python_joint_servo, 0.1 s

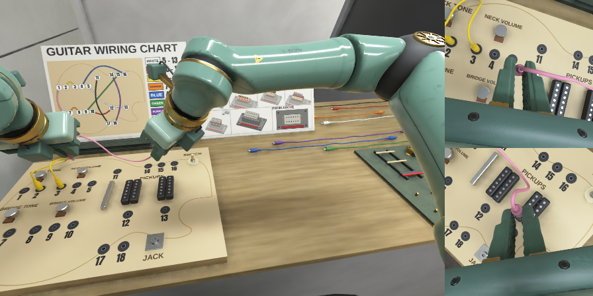R joints 121 44 -98 117 -121 75 -153, 542 -109 159, 49 29 -82, 51 -86 0, 10. L joints 112 23 -92 87 96 -82 75, 654 54 149, 55 -17 -82, -29 -96 0, 10. Torso joints 250. Base. Head -30 36. Camera 180 -43 420, 70 -40 -59, -50 -87 0
right.servo_j([2.118, 0.762, -1.706, 2.045, -2.110, 1.312, -2.676])
right.gripper.move(0.010)
left.servo_j([1.957, 0.394, -1.609, 1.510, 1.677, -1.428, 1.314])
left.gripper.move(0.010)
torso.move(0.250)
base.move(0.000, 0.000, 0.000)
head.move(-0.523, 0.629)

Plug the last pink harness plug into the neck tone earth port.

right.gripper.move(0.000)
left.gripper.move(0.000)
base.move(0.018, 0.043, -0.019)
